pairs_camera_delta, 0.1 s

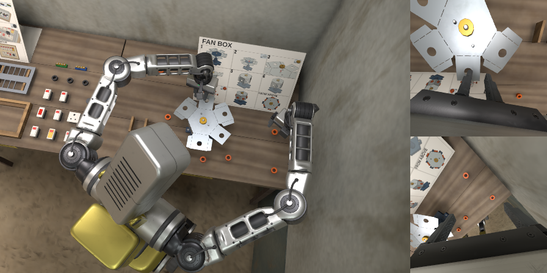R 283 -6 1189, -4 32 95, 74 65 -19, 110. L -17 -164 1314, -7 41 91, -94 -34 9, 28. Base. Camera 1353, 4 -32 -95

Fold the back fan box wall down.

R: position x=+0 y=+0 z=+1 rotation rx=+0.0 ry=-0.1 rz=+0.0 | L: position x=+22 y=+0 z=+24 rotation rx=-1.8 ry=-4.0 rz=-9.8 | base forward=+0 left=+0 turn_left=+0.0
